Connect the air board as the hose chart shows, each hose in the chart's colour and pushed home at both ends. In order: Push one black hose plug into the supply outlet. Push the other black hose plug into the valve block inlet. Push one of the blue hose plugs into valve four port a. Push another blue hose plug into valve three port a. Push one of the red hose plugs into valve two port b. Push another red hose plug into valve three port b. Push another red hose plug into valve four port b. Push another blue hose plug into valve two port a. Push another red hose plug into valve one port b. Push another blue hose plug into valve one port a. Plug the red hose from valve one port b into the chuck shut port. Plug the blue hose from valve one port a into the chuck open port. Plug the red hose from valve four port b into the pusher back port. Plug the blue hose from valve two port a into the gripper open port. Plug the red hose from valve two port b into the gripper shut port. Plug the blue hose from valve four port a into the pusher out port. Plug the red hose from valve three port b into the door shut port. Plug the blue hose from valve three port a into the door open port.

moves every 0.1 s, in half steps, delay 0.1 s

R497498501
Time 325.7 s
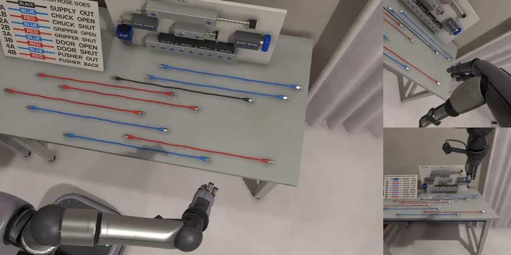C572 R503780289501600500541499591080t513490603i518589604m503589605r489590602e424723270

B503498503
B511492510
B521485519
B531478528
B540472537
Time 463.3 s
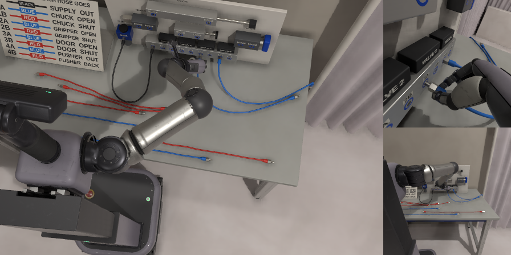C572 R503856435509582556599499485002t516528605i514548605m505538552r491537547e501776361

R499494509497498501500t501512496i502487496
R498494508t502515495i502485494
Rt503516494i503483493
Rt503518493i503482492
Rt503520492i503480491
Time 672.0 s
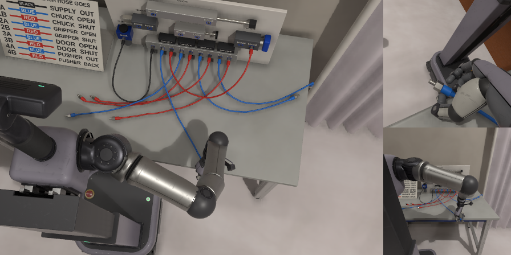C572 R513876327533593486412524458013t514521590i514558592m505537562r491534555e503785291

hold
R497498501
hold
hold
Rt501504500i501496500
R500500500t501505500i501495500
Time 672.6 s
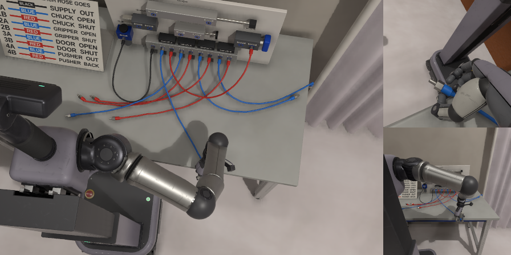C572 R513876327533593487413525458012t514522590i514557592m505537562r491534555e502785290

Ri501495500
Ri500495500
Ri500495500
Rt500501500i500495500
Rt500502500i500499500
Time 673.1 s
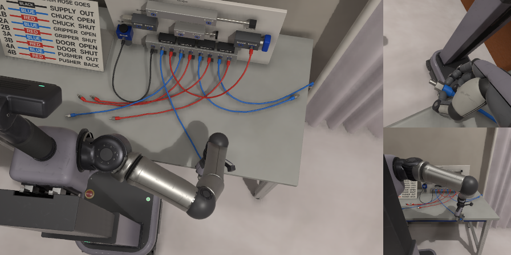C572 R513877327533593487413525458005t515526590i515550592m505537562r491534555e503785290

Rt500500499i500498498
Rt500503498i501496497m500500498r500500499
Rt500504498i501494497m500500497r500500498
Ri501495498
Rt501506497i501495498m500500497r500500498
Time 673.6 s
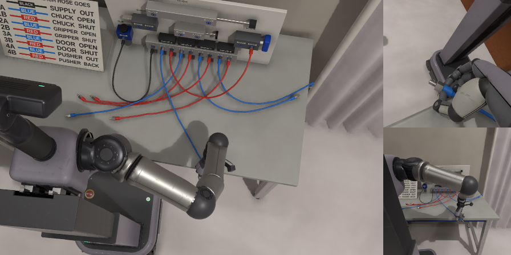C572 R513877327533593487413525458004t514526590i515548591m505537560r491534554e503785290

Rt501507497i501495498r500500498
Rm500500497r500500498
Rr500500498
hold
R499496502t501508497i501493498m500500498r500501498
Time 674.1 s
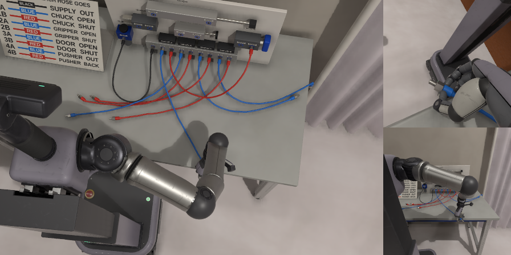C572 R513877327533593487413525458003t515527590i516548591m506537556r491534550e503785290

R498484508500498500500t502512495i502490495m500500498r500501498
R497468517496496500500t501513494i502489494m500500498r500501498
R500454528488486497500t502514493i502487493m500501498r500501498
R506450536477478496500
R511450539471470494500
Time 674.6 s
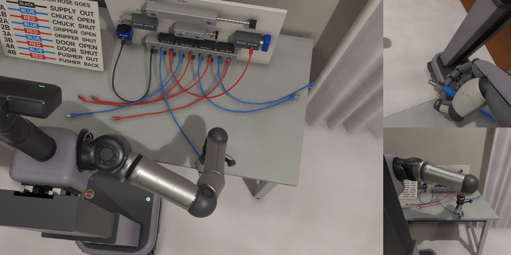C572 R514870331535592484416523451003t515527591i515548592m506538553r491536548e505783294

R515450541468468495500
R519448542468468495500
R523446544471466494500
R529442550475464495500
R535440554477462496500
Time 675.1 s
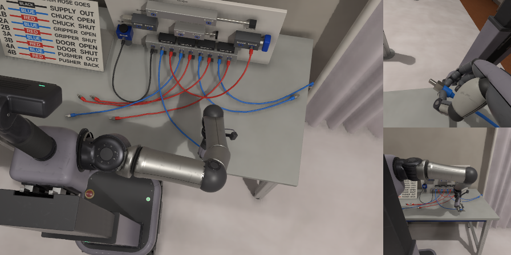C572 R520857341545585474435511425003t515527591i515547592m506538553r491536547e511778311

R540440559479462497500
R541440560479460497500e506468569
R543440561479460497500
R543442561480460498500
R540446559482460499500
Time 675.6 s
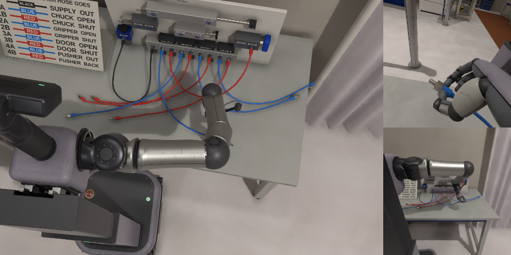C572 R529846353554581475457500410003t515527591i515547592m506538553r491536547e512772325

R533450557485458498500
R527454556487456499500
R524456554488456497500
R522458553488456497500
R522456553489456498500
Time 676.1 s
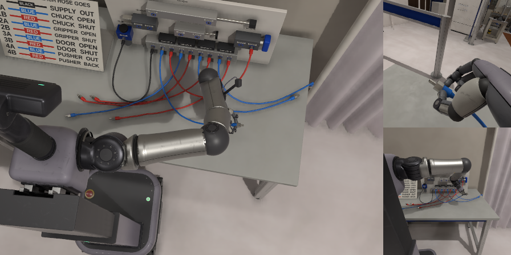C572 R536836365561578485489490401003t515527591i515547592m506538553r491536547e511768332

R522456553488456500500
R522456553488456500500
R524456554489456498500
R522456553489456498500
R518462552489456498500
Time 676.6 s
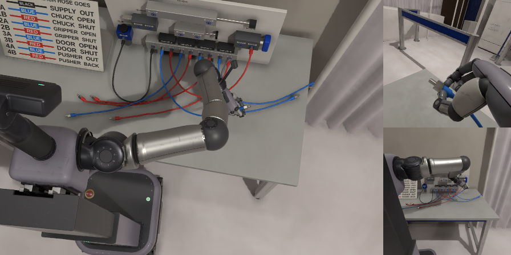C572 R542826378563577500522482404003t515527591i515547592m506538553r491536547e511766334

R510470553488458500500
R502478555487458499500
R496484554486458496500
R490488552486456496500
R488490551485456498500
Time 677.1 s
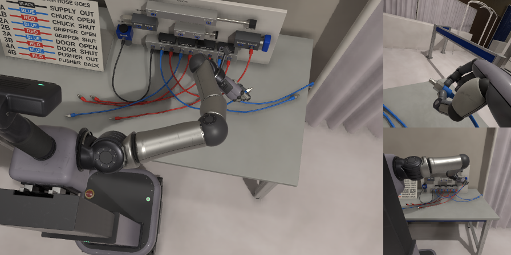C572 R543822390562577512550472418003t515527591i515547592m506538553r491536547e510763337

R488490551487458499500
R489490554487458499500
R491490555487458499500
R491490555485456498500
R491492555486456496500
